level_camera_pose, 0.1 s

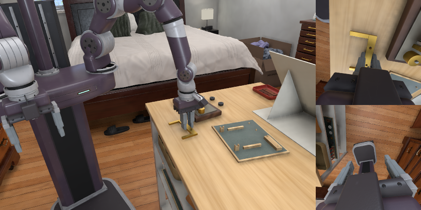R -333 320 486, 0 100 0, -81 0 -58, 94. L 83 489 772, -1 100 0, 92 1 39, 20. Base. Camera 505, -3 45 89, 100 7 0
R417580371500600500419500442094 L521622443499600500592501539020 B500500500

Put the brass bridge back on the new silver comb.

R417580371500600500418500442094 L521622443500600500592500539009
